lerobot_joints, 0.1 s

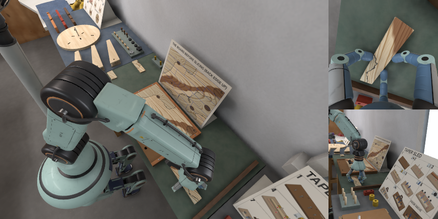R joints 41 17 105 7 52 -52, 331 -302 1, -5 0 -100, 99 12 -5, 43, tips 0 -32 134, 24 15 132, -24 16 132. Torso joints 139. Base. Camera 208 -352 693, 23 49 -84, 90 -44 0
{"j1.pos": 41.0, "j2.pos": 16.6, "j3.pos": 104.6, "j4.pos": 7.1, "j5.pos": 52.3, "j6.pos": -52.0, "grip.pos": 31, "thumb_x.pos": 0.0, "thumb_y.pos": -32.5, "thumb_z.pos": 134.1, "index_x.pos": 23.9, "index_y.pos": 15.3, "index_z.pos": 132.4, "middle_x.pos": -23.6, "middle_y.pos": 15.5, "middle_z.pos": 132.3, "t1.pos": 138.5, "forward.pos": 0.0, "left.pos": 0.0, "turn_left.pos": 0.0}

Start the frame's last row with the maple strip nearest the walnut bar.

{"j1.pos": 41.0, "j2.pos": 16.5, "j3.pos": 104.3, "j4.pos": 7.0, "j5.pos": 52.8, "j6.pos": -51.9, "grip.pos": 20, "thumb_x.pos": 0.0, "thumb_y.pos": -25.0, "thumb_z.pos": 130.6, "index_x.pos": 21.9, "index_y.pos": 11.3, "index_z.pos": 130.4, "middle_x.pos": -21.6, "middle_y.pos": 11.5, "middle_z.pos": 130.3, "t1.pos": 138.6, "forward.pos": -0.1, "left.pos": 0.0, "turn_left.pos": 0.0}
